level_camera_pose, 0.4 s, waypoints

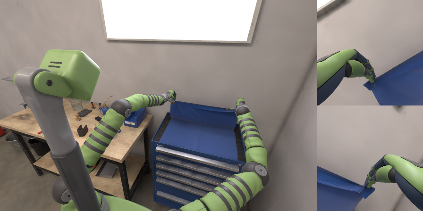R 597 555 972, 31 73 61, 33 -68 65, 0, tips 11 38 145, 21 42 142, 5 49 145. L 125 558 1135, 31 74 60, -33 67 -66, 0, tips 13 -36 146, 23 -46 142, 6 -50 144. Camera 1761, 0 48 88, 100 1 0
R649639493531573561533432565000t500500500i500500500m500500500 L531639534531574560467567434000t500500500i500500500m500500500

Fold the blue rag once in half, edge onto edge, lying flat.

R644654478517591537536460584000t506531494i498487493m500487494 L526654519517592537463540416000t504469494i497514493m499511494
